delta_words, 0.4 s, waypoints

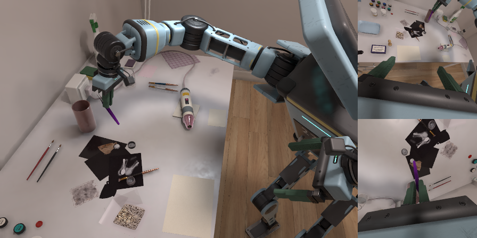R -243 630 699, -19 98 -9, -35 -15 -93, 9. L 232 495 339, -61 67 43, 45 -16 88, 110. Camera 1601, 0 71 70, 100 0 0

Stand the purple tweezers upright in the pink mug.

R left 137 up 15 away 89 tipaway 13 ccw 16 tipleft 18 close 9 L right 0
